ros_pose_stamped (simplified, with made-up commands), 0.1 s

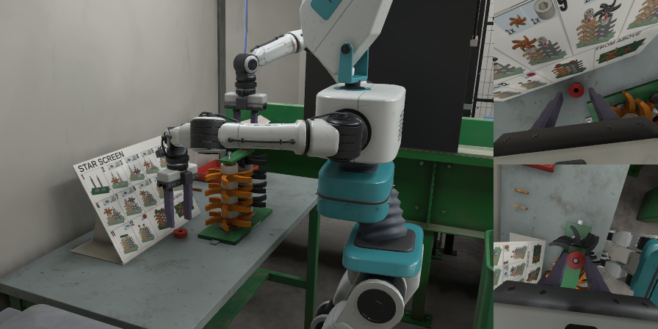R 416 -85 259, 0 0 -100, -100 -1 0, 41. L 548 131 59, 0 0 -100, -26 -97 0, 65. Base. Camera -137 1348 630, 34 -90 -27, -93 -36 1
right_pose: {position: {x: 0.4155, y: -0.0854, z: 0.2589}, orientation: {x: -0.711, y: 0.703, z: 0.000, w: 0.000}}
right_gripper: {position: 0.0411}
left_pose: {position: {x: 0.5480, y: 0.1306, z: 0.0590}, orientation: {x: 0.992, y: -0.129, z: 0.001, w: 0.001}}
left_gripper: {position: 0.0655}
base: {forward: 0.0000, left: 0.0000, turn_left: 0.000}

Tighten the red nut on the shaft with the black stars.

right_pose: {position: {x: 0.4154, y: -0.0855, z: 0.2590}, orientation: {x: -0.710, y: 0.705, z: 0.001, w: 0.000}}
right_gripper: {position: 0.0581}
left_pose: {position: {x: 0.5482, y: 0.1307, z: 0.0590}, orientation: {x: 0.992, y: -0.129, z: 0.001, w: 0.000}}
